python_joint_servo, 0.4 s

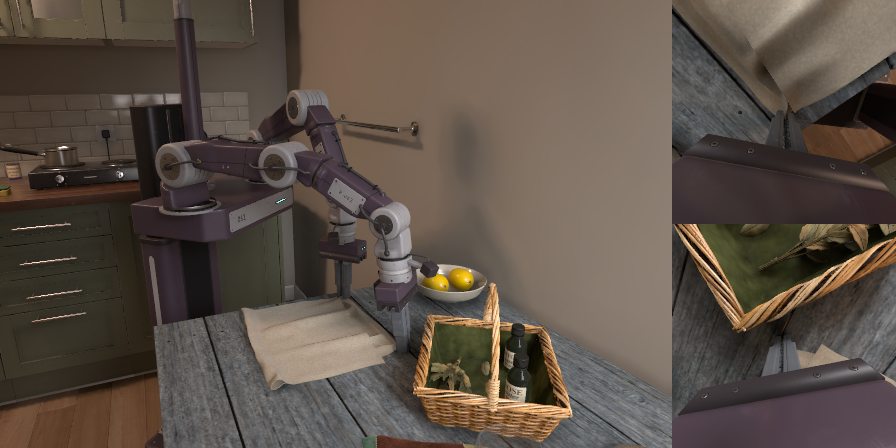R joints 6 80 39 0 53 -1, 613 -242 794, 13 -1 -99, -9 -100 0, 3. L joints -34 58 91 0 30 -62, 405 -48 793, 1 0 -100, -99 11 -1, 5. Torso joints 666. Camera 819 -1084 1297, -37 89 -27, 92 38 -1
right.servo_j([0.101, 1.402, 0.685, 0.007, 0.924, -0.010])
right.gripper.move(0.003)
left.servo_j([-0.601, 1.019, 1.594, -0.004, 0.521, -1.079])
left.gripper.move(0.005)
torso.move(0.666)

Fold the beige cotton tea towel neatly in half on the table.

right.servo_j([0.111, 1.226, 0.920, 0.014, 0.820, -0.025])
right.gripper.move(0.005)
left.servo_j([-0.605, 0.897, 1.671, -0.018, 0.541, -1.063])
left.gripper.move(0.000)
